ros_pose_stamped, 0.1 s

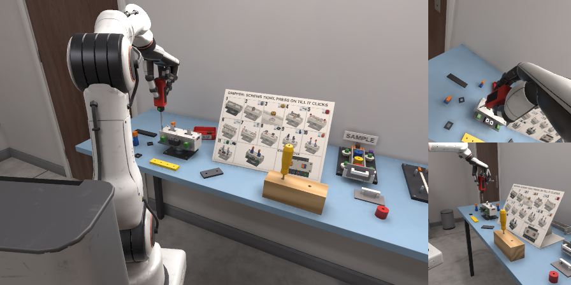R 651 68 1083, 1 0 -100, 94 -35 1, 35, tips 14 37 176, 34 90 178, 10 96 178, -15 61 79, -31 59 72. Base. Camera -354 -218 1391, 89 6 -46, 8 -100 2
pose: {position: {x: 0.6513, y: 0.0675, z: 1.0834}, orientation: {x: 0.820, y: 0.572, z: 0.004, w: 0.005}}
gripper: {position: 0.0351}
thumb: {thumb_x: 0.0144, thumb_y: 0.0368, thumb_z: 0.1757}
index: {index_x: 0.0343, index_y: 0.0904, index_z: 0.1775}
middle: {middle_x: 0.0103, middle_y: 0.0960, middle_z: 0.1775}
ring: {ring_x: -0.0145, ring_y: 0.0611, ring_z: 0.0794}
little: {little_x: -0.0313, little_y: 0.0595, little_z: 0.0718}
base: {forward: 0.0000, left: 0.0000, turn_left: 0.000}

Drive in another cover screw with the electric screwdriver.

pose: {position: {x: 0.6503, y: 0.0668, z: 1.0776}, orientation: {x: 0.823, y: 0.568, z: 0.001, w: 0.002}}
gripper: {position: 0.0200}
thumb: {thumb_x: 0.0260, thumb_y: 0.0738, thumb_z: 0.1639}
index: {index_x: 0.0307, index_y: 0.0721, index_z: 0.1712}
middle: {middle_x: 0.0084, middle_y: 0.0768, middle_z: 0.1709}
ring: {ring_x: -0.0149, ring_y: 0.0613, ring_z: 0.0789}
little: {little_x: -0.0306, little_y: 0.0594, little_z: 0.0718}
base: {forward: 0.0000, left: 0.0001, turn_left: 0.000}
